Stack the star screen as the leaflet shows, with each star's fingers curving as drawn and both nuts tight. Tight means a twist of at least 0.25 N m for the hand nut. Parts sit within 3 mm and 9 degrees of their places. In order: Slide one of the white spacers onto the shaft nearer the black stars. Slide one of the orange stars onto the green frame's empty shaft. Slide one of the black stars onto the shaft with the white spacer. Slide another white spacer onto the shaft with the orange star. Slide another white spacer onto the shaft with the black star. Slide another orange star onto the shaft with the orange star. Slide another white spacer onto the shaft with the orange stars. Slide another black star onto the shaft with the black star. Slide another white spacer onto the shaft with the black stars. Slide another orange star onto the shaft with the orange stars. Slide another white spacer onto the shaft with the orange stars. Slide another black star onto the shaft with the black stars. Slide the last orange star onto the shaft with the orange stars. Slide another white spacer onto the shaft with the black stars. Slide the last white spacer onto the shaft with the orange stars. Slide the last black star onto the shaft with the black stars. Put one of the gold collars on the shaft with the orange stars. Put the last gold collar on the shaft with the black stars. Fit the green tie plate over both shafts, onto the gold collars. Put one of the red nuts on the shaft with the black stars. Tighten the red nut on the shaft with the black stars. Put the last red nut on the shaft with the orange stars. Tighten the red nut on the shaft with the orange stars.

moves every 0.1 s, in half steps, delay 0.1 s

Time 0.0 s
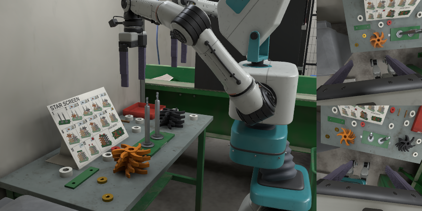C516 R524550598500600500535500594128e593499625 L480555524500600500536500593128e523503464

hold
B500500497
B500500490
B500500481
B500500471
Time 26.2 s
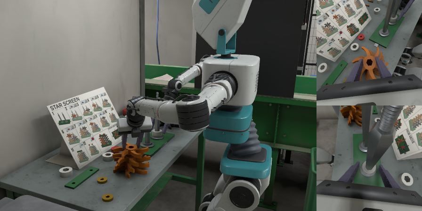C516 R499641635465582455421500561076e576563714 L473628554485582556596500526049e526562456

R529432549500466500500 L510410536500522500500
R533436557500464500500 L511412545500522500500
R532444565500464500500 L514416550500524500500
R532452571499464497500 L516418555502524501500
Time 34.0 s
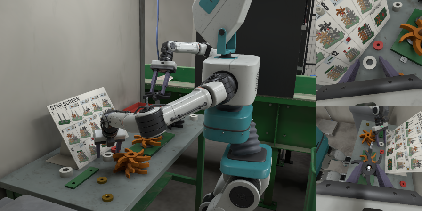C516 R499593634477582447408500540051e576544712 L444651579483582555595500530074e496577481

R500526500500500500490 L500508500
R500532500500500500490
R500552500500500500490
R500570500500500500490e499522504
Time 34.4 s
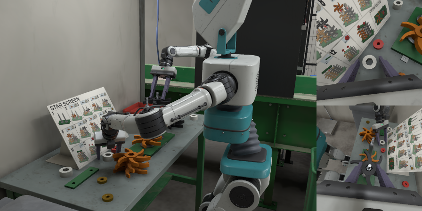C516 R499600634477582447408500540054e576547713 L444652579483582555596500530074e496578482

R500578500e496518501
R502578501e494524500
R502578501
R499578502
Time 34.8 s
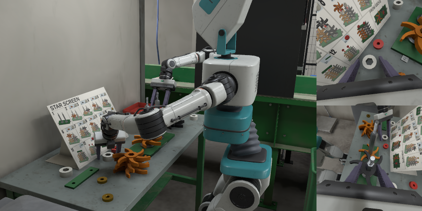C516 R499618634477582447408500540055e575552713 L444652579483582555595500530074e496579481

R499578502
R500572500
R500550500
R501526503e496504499
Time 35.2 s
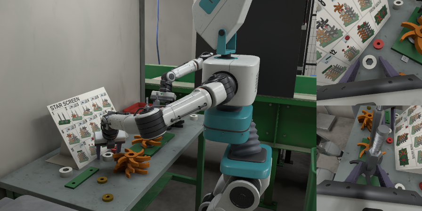C516 R499634634477582447408500540055e573560713 L444652579483582555595500530074e496578481

hold
R500500500
hold
hold
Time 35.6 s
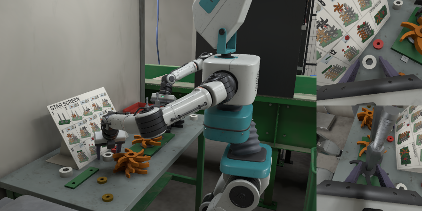C516 R499636634477582447408500540055e572560713 L444652579483582555595500530074e496578482

R500502500500500500519 L500500500500500500460
L500500500500500500460
L500500500500500500460
L500500500500500500460
L500500500500500500490
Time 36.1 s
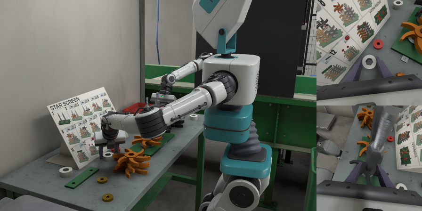C516 R499636634477582447408500540056e572560713 L444652579483582555595500530051e496578482

L500500500500500500490
R502496501500502500500 L500494500500500500490
R507484505500506500500 L502470501500502500500
R512474513500514500500 L505442504502504501500
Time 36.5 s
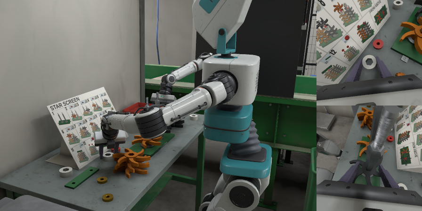C516 R499636634477582447409500540074e573560713 L444652579483582555596500530050e496578482

R518476528500524500500 L513420511500510500500
R522484540500532500500 L520406516500514500500
R517488547500536500500 L529402521500516500500
R509490550500538500500 L533404525500516500500e493468502
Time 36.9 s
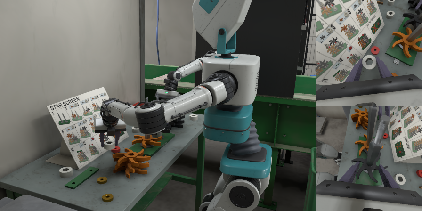C516 R503631640468582452417500556074e583558716 L447636581486582556597500523050e496573480

R502492552500538500500 L537406528500516500500e488466509
R495496554500536500500 L540408530501516498500
R491496554501536498500 L543412533501516498500
R490496552501536498500 L546414536500514500500
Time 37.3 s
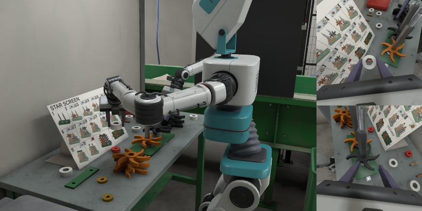C516 R504630652455582463436500577074e594558718 L455614587493582557599500511050e494566482

R485498552500536500500e513494498 L550418537500514500500
R483500553500538500500 L554420539500516500500
R480500550502538501500 L559426543500516500500
R480502550502536501500 L563434549501516498500e479468541
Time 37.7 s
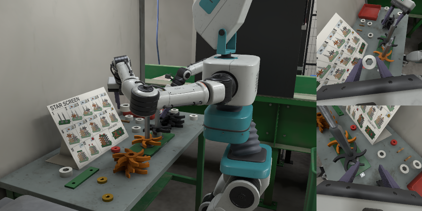C516 R500629663447582477461500592074e598558718 L466596595499582557600501500050e490560487

R478502549500536500500 L568444552501516498500e481468542
R476502549500538500500 L572460554500514500500e481474546
R474504548500538500500 L565484549500512500500e484482543
R472504547500538500500 L554502539501512498500
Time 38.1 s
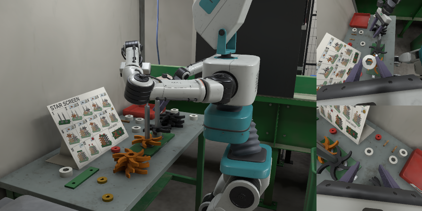C516 R495630674443582493488500599074e596558718 L481583606506582557599501489050e485554497

R473504545500536500500 L530506522
R473504545502536501500
R471506545502538501500 L500500500
R469506544500538500500 L500500500
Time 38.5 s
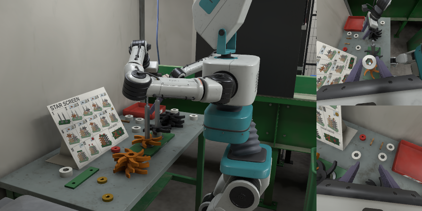C516 R489631685444582510517500599074e589558717 L489584611510582556599500483050e484553502

R469508544500536500500
R470506542500536500500
R470508540500538500500e448496485
R468508542502538501500
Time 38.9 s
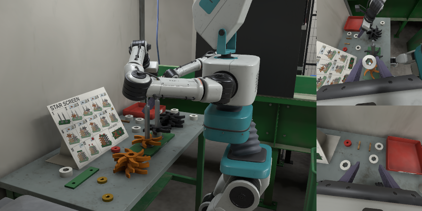C516 R482632695449582525544500590074e579559715 L489584611510582556599500483050e484553502

R466508541502536501500
R467508539500536500500
R467510537500536500500
R465510536500536500500
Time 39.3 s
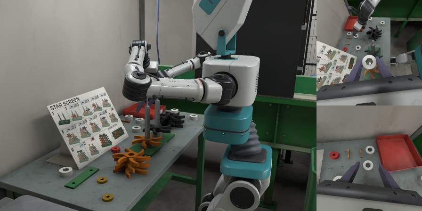C516 R475634704458582539568500573074e567559711 L489584611510582556599500483050e484553502

R464510536502538501500
R464512536502538501500
R464512536501536503500
R464512536501536503500e442514453
